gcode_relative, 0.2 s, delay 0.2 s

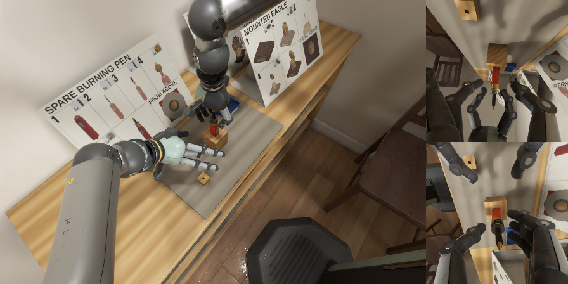R 559 -17 166, 5 -2 -100, 100 1 5, 42, tips 0 -29 145, 23 27 146, 0 30 146, -23 27 146. L 561 73 152, 1 -76 -65, 100 2 0, 49, tips 0 34 145, 23 -102 129, 0 -33 147, -23 -103 129. Base. Camera 266 284 717, 37 -37 -85, -75 -66 -5

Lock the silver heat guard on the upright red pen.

T1 G91 G1 X-0.4 Y0.0 Z9.0 A0.0 B0.0 C0.0 S46.8
T1 M100 (thumb) 0.0 -4.1 0.1
T1 M100 (index) 0.0 3.9 0.2
T1 M100 (middle) 0.0 3.2 -0.1
T1 M100 (ring) 0.0 4.5 0.2
T2 G91 G1 X0.0 Y0.0 Z0.0 A0.0 B0.0 C0.0 S50.1
